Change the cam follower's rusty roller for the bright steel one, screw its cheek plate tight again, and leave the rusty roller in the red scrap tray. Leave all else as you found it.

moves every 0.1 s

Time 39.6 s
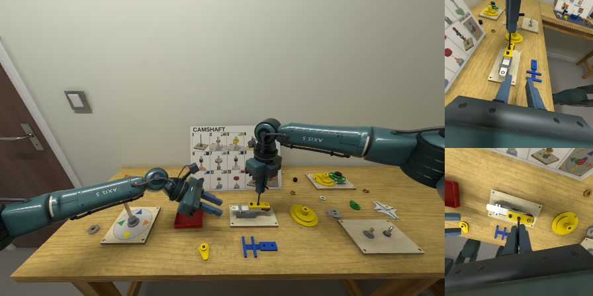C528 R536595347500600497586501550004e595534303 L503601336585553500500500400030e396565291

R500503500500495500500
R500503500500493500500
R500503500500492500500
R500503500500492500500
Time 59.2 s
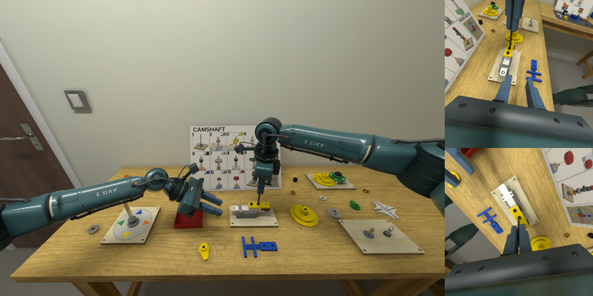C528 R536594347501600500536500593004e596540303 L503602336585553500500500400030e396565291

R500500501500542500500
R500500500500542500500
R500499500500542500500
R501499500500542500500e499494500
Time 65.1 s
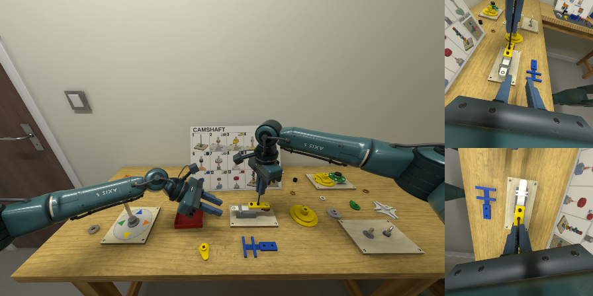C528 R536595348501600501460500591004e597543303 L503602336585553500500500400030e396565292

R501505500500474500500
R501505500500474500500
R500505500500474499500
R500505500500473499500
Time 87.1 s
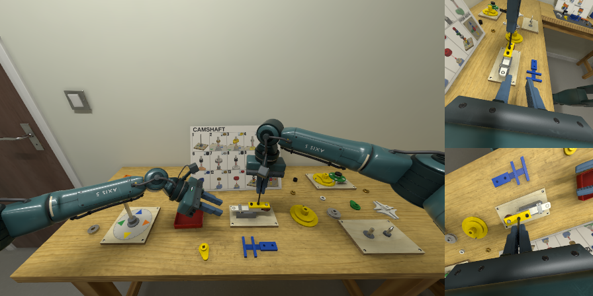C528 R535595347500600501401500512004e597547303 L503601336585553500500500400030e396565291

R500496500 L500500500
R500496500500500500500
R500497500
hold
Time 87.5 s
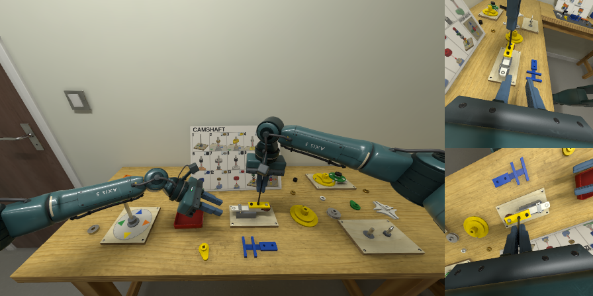C528 R535593347500600501401500513004e597546303 L503601336585553500500500400030e396565291

hold
hold
Re496517501
R500500500499500500500e496518502 Le500500500
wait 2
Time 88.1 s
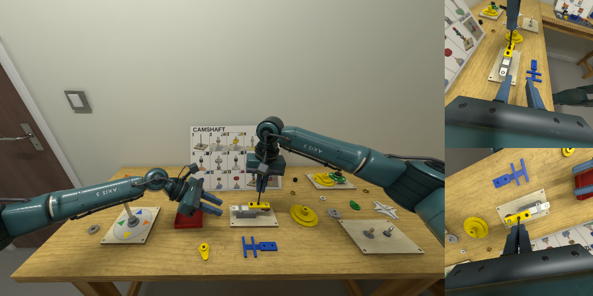C528 R535593347500600500401500513004e596551303 L503601336585553500500500400030e396565291

hold
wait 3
R500501500
R500502500
R500503500
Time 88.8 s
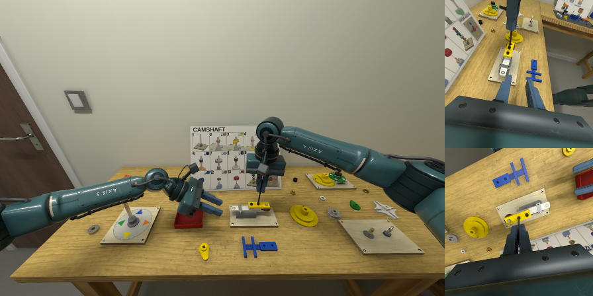C528 R535594347500600500401500513004e596551303 L503601336585553500500500400030e396565291

R500502500
R500502500
R500502500
R500502500
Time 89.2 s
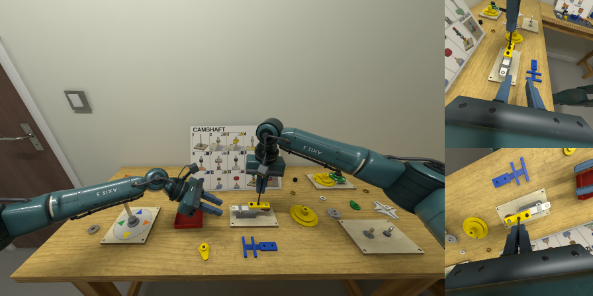C528 R535594347500600500401500513004e596551303 L503601336585553500500500400030e396565291

R500502500
R500502500
R500502500
R500502500
hold
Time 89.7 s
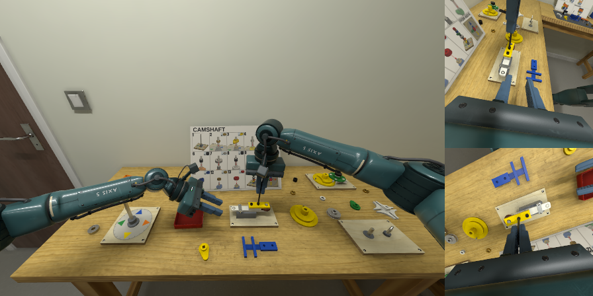C528 R535595347500600500401500513004e596551303 L503602336585553500500500400030e396565291

hold
hold
R500500500
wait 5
R500499500
R500498500
R500496499501500500500
R500496499
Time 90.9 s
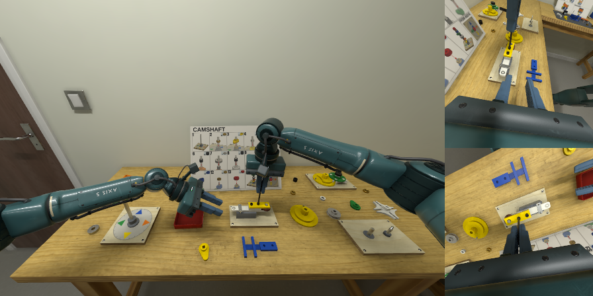C528 R535594347500600501401500513004e596551303 L503601336585553500500500400030e396565291

R500498500
hold
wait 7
R500499500
R500498500
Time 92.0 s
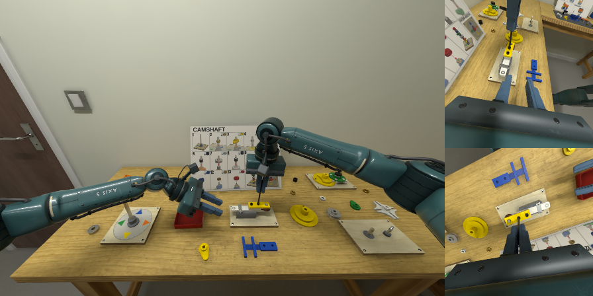C528 R535594347500600501401500513004e596551303 L503601336585553500500500400030e396565291

R500497500
R501496500
hold
hold
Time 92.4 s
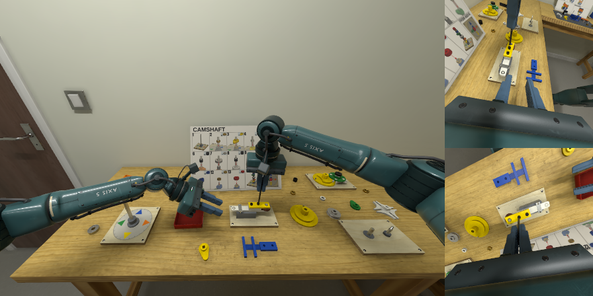C528 R536592347500600501401500513004e596550303 L503601336585553500500500400030e396565291

hold
hold
R500500500500510500500
R500500500500527500500
R500500500500538500500
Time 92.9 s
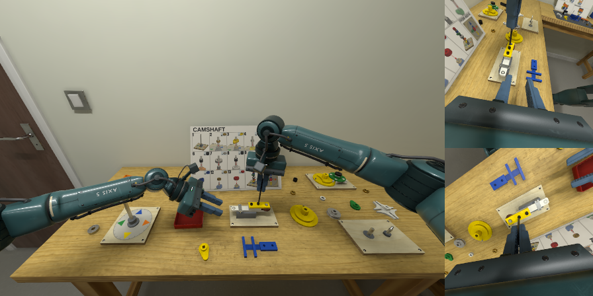C528 R536592347500600501405500531004e596550303 L503601336585553500500500400030e396565291

R500500500500541500500
R500499500500542500500
R500499500500541500500
R500500500500542500500
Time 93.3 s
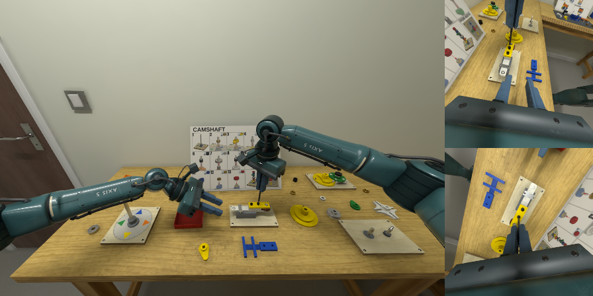C528 R536592347501600501442500581004e596551303 L503601336585553500500500400030e396565291

R500500500500542500500
R500500500500542500500
R500500500500542500500
R500500500500542500500
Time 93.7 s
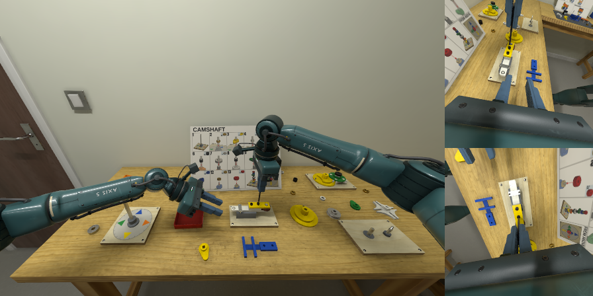C528 R536592347501600500502500600004e596551304 L503601336585553500500500400030e396565291

R500500500500542500500
R500500500500542500500
R500500499500542500500
R500500499500541500500
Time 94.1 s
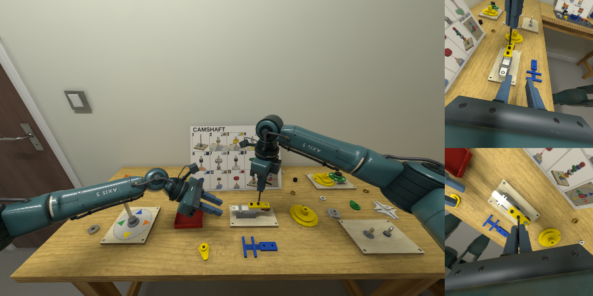C528 R537592347501600499562500578004e595552304 L503601336585553500500500400030e396565291

R500500500500542500500
R500500500500542500500
R499500499500542500500
R499500499500542500500
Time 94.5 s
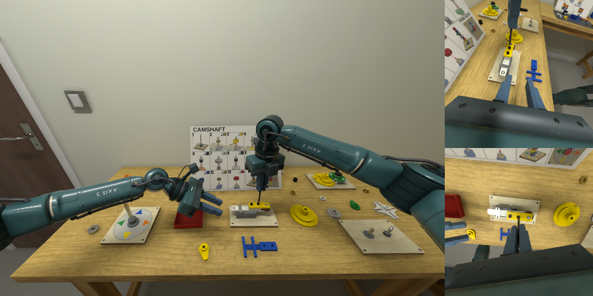C528 R537592347500600499597500526004e595552304 L503601336585553500500500400030e396565291

R500500501499542500500
R500500501499532500500
R500500500500515500500
hold
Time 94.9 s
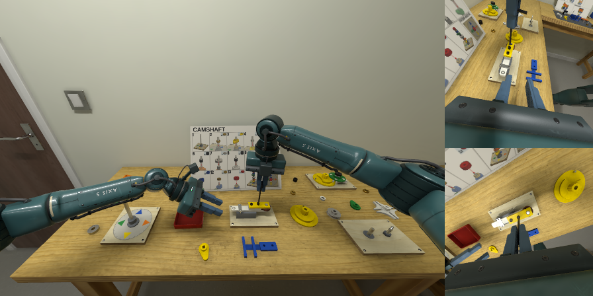C528 R537592347500600498598500481004e595553304 L503602336585553500500500400030e396565291

hold
R500500500500500500500
hold
hold
hold
hold
hold
R499500500
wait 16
R500500499
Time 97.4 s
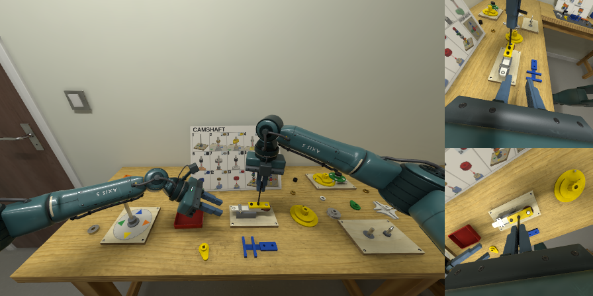C528 R536592347500600499598500480004e595553304 L503601336585553500500500400030e396565291

R500501499
R500503500
R500503500
R500503500
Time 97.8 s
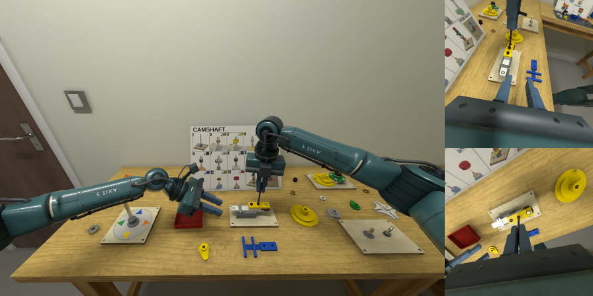C528 R536593347500600499598500480004e595553304 L503602336585553500500500400030e396565291

R500503500
R501503501
R501503501
R500503500
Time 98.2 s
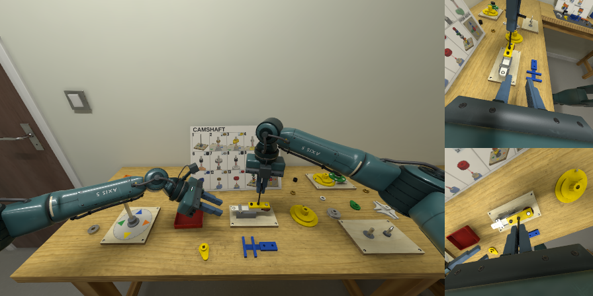C528 R536594347499600499598500480004e595554304 L503601336585553500500500400030e396565291

R500503500
R500503500
hold
R500500500
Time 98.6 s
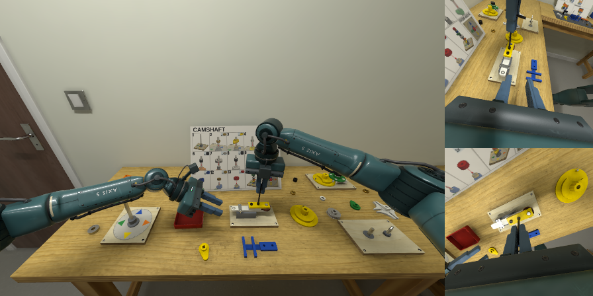C528 R536595347499600499598500480004e595554304 L503601336585553500500500400030e396565292

hold
hold
hold
hold
R500500500
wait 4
R500501500
hold
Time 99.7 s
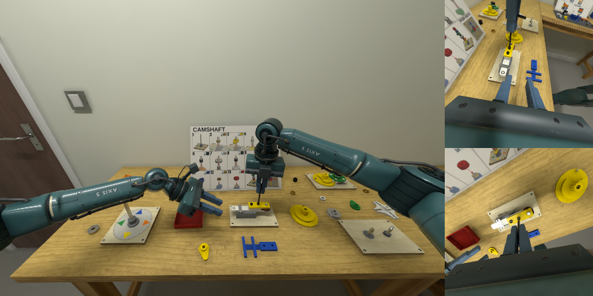C528 R536595347500600499598500480004e595554304 L503601336585553500500500400030e396565291

R500502500
R500503500
R500503500500498500500
R500503500500495500500
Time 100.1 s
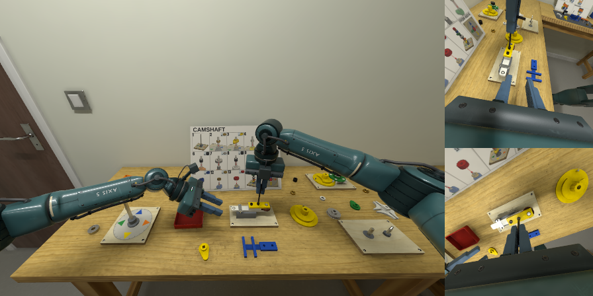C528 R536595347500600499598500482004e595554304 L503601336585553500500500400030e396565292

R500503500500493500500
R500503500500492500500
R500500500500503500500
hold
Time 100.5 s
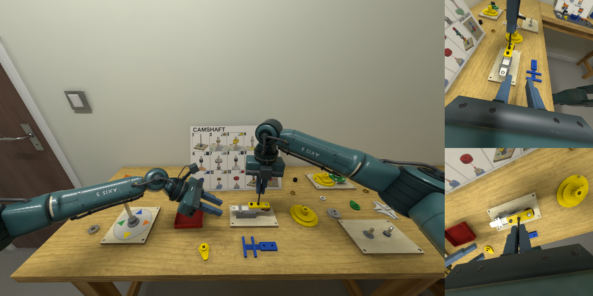C528 R536595347500600499599500486004e595554304 L503602336585553500500500400030e396565291

hold
hold
hold
R500501500
R500502500
R500503500
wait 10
R500504500
R500505500
hold
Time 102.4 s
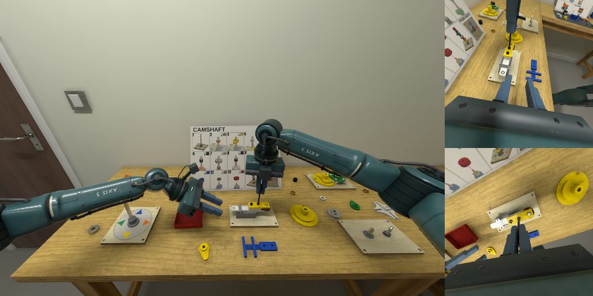C528 R536595347500600499599500484004e595554304 L503601336585553500500500400030e396565292

R500505501499496500500
R500505501499489500500
R501505500500484500500
R501505500500482500500
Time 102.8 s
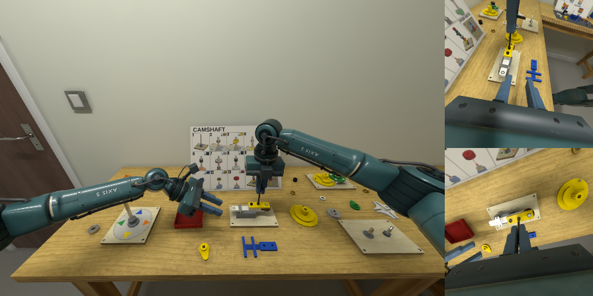C528 R536595347500600499600500498004e595554304 L503601336585553500500500400030e396565292

R501505500500482500500
R501505500500482500500
R501506500500482500500
R501505500500482500500
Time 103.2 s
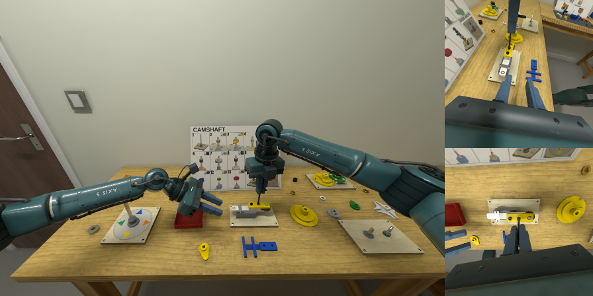C528 R537595347500600499597501526004e596554304 L503601336585553500500500400030e396565292

R500505500500482499500
R500505501499482499500
R501505501499483500500
R501505500500482500500
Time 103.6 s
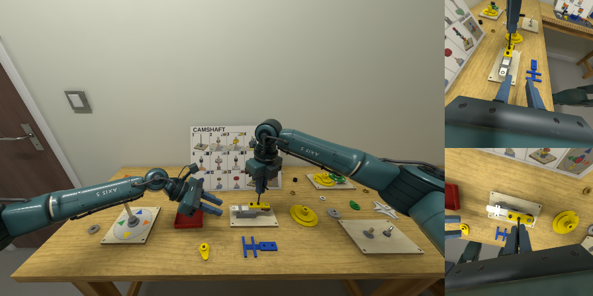C528 R536595347500600499587500550004e595553304 L503601336585553500500500400030e396565292

R501505500500482500500
R501506500500482500500
R501505500500482500500
R500505500500482499500
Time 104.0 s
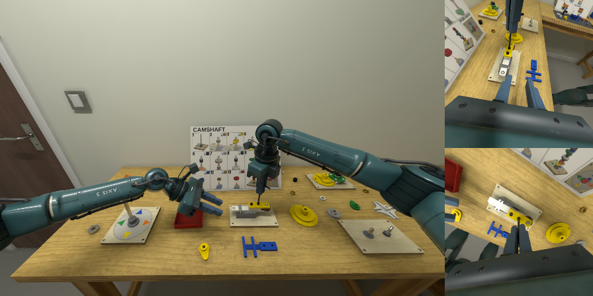C528 R536595347500600500570500572004e596553304 L503601336585553500500500400030e396565292

R500505500499482499500
R501505500499482500500
R501505500500482500500
R501506500500482500500
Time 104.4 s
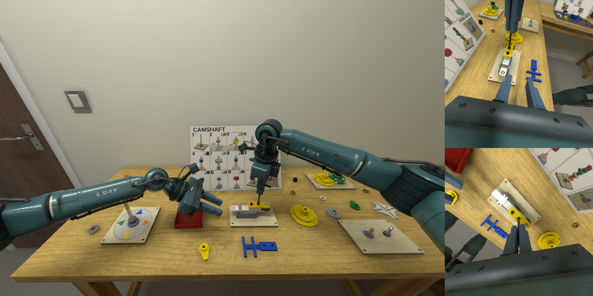C528 R536595347501600500548500588004e596553304 L503601336585553500500500400030e396565292

R501505500499482500500
R500505500499483499500
R500505500500482499500
R501505500500482500500
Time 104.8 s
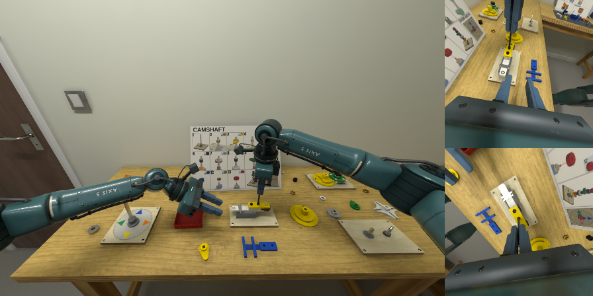C528 R536595347501600500523499597004e596553304 L503601336585553500500500400030e396565292

R501505500499482500500
R501506500499482500500
R501505500500482500500
R501505500500483500500
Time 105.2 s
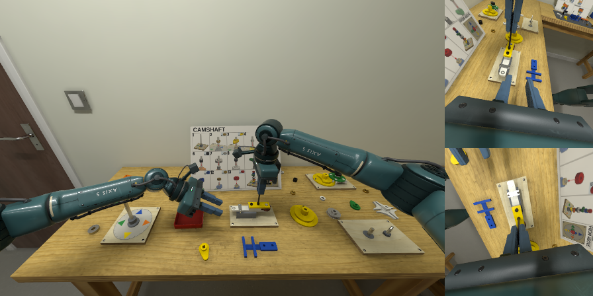C528 R536595348501600501496499600004e596553304 L503601336585553500500500400030e396565292

R500505500500482499500
R500505500499482499500
R501506500499482500500
R501505500500482500500
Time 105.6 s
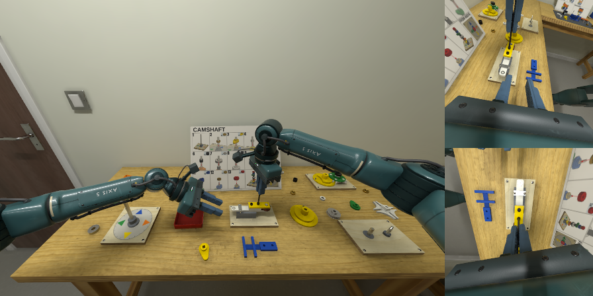C528 R536595348501600501469500595004e596552304 L503601336585553500500500400030e396565292

R501505500500482500500
R500505500499482499500
R500505500499482499500
R501505500500482500500
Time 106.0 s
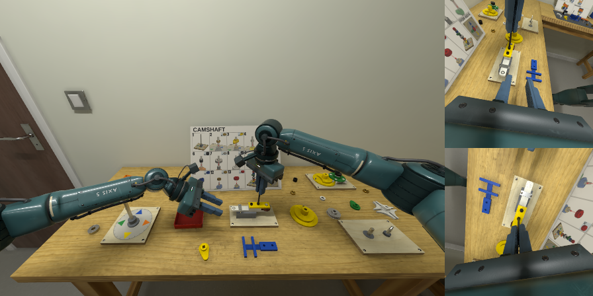C528 R536595348501600501445500583004e596552304 L503601336585553500500500400030e396565292

R500505500500482500500
R501505500500482500500
R501506500500483500500
R501505500499482500500
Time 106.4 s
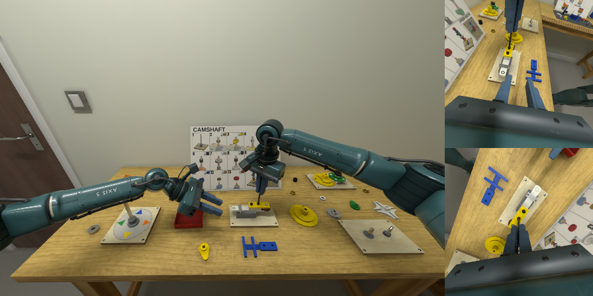C528 R536595347500600502425499566004e597552303 L503601336585553500500500400030e396565292

R500505500499482499500
R500505499500482499500
R501506499500482500500
R500505500499482500500
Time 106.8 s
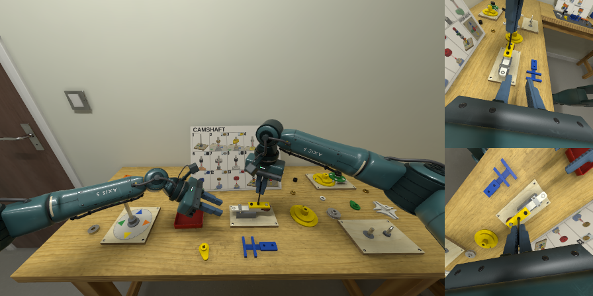C528 R536595347500600502410499543004e597552303 L503601336585553500500500400030e396565292

R501505500499482500500
R501506500499482500500
R501505499500482500500
R500505499500482499500
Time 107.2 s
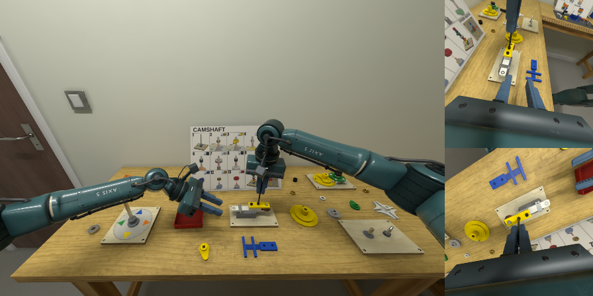C528 R536595347499600502401499517004e597552303 L503601336585553500500500400030e396565292

R500506500499482499500
R500506500499482499500
R500505499500482500500
R500505499500482500500
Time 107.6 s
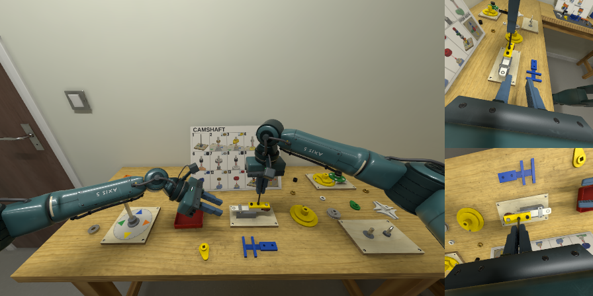C528 R535595347500600502401500490004e597552303 L503601336585553500500500400030e396565292

R501503500499488500500
R501500500499497500500
R501499500499502500500
R501499499500504500500
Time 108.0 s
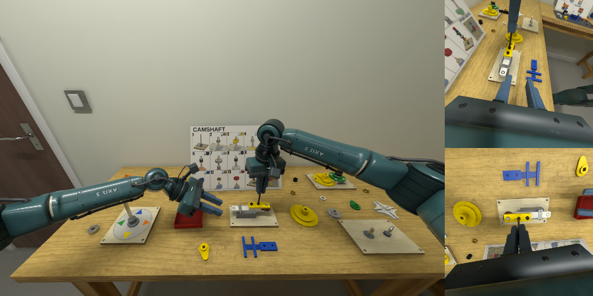C528 R536595347499600501402499481004e597551303 L503601336585553500500500400030e396565291

R500498500500503499500
R499497500
R500496500
R500497500
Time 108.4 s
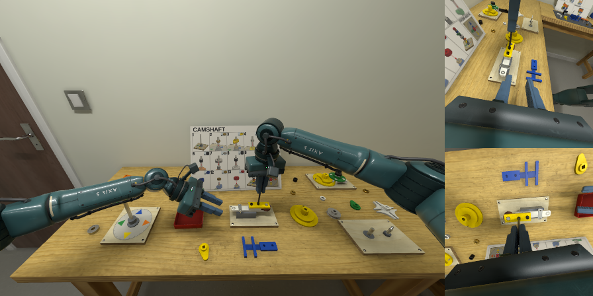C528 R535594347500600501401500484004e597551303 L503601336585553500500500400030e396565291

R500498500
hold
hold
hold
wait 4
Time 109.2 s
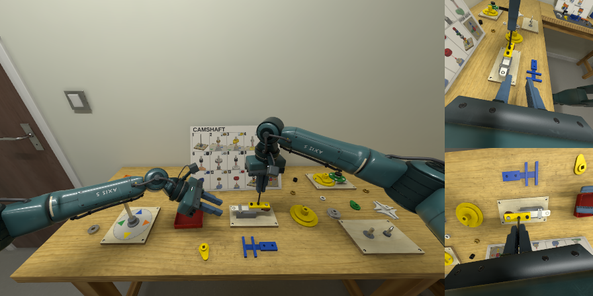C528 R535593347500600501401500484004e596551303 L503601336585553500500500400030e396565291

R500500500500510500500
R500500500500527500500
R500500500500538500500
R500500500500540500500
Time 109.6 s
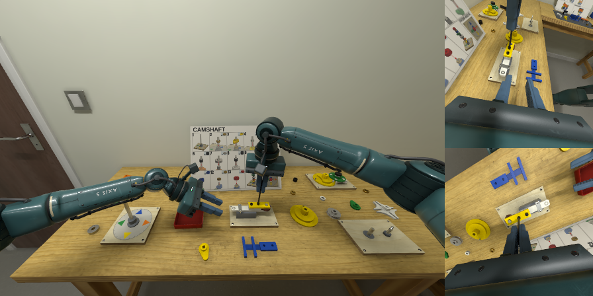C528 R535593347501600501404500527004e596551303 L503601336585553500500500400030e396565291

R500500500500541500500
R500500500500541500500
R500500500500542500500
R500500500500542500500
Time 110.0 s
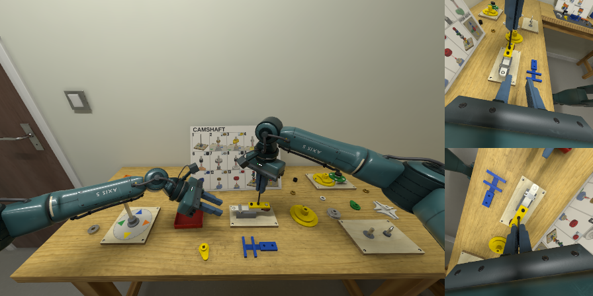C528 R536593347501600501439500579004e596551303 L503601336585553500500500400030e396565291

R500500500500542500500
R500500500500541500500
R500500500500542500500
R500500500500542500500
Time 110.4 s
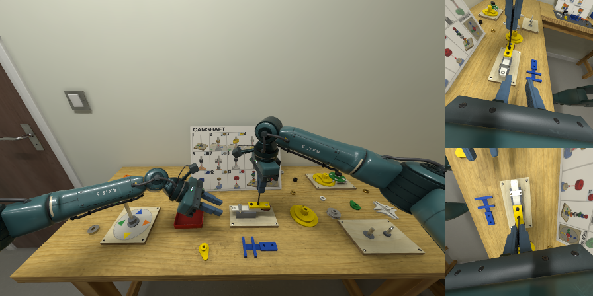C528 R536593348501600500498500600004e595552304 L503601336585553500500500400030e396565291

R500500500500542500500
R500500500500542500500
R500500500500542500500
R500500500500542500500
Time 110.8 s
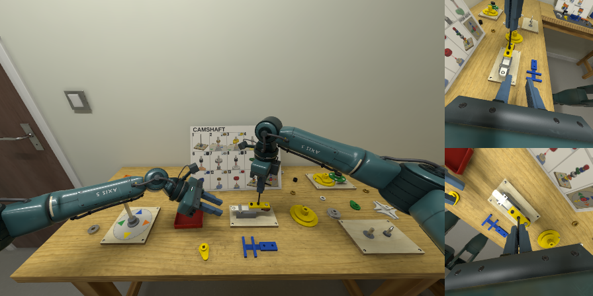C528 R536593347501600499559500581004e595552304 L503601336585553500500500400030e396565291

R500500499501541500500
R501500499500541500500
R501500500500541500500
R500501500500542500500
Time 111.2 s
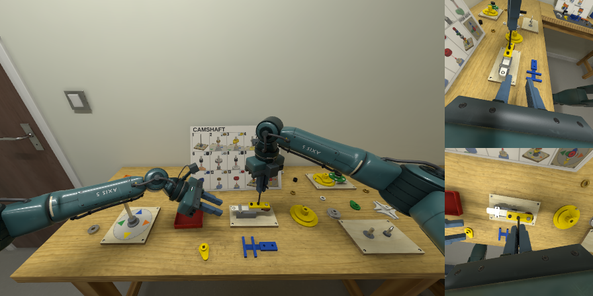C528 R537593347500600499595500531004e595553304 L503601336585553500500500400030e396565291

R500501499500533500500
R500500500500516500500
hold
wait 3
R500501500
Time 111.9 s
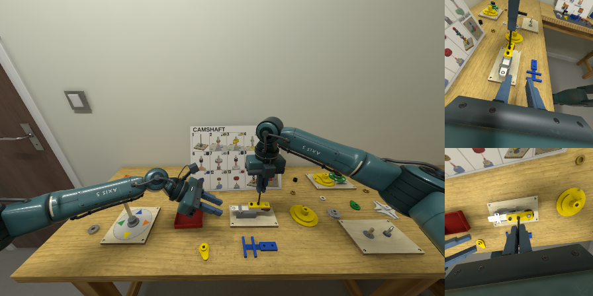C528 R537594347500600499600500509004e595554304 L503601336585553500500500400030e396565291

R500502500
R500503500
R500503500
R500503500
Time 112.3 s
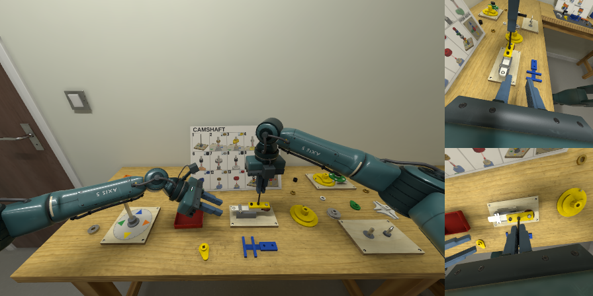C528 R537594347500600499600500509004e595554304 L503601336585553500500500400030e396565291

hold
R500503500
hold
hold
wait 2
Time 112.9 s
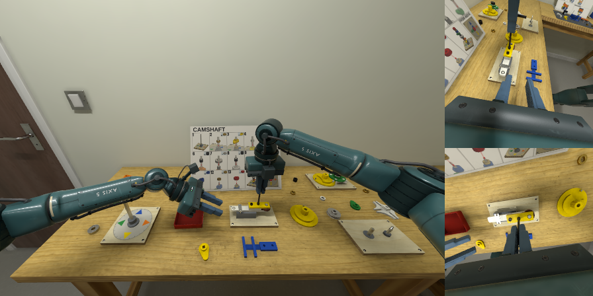C528 R536595347500600499600500509004e595554304 L503602336585553500500500400030e396565291

hold
R500502500
R500503500
R500504500
R500505500
R501505500499494500500
R501505500499483500500
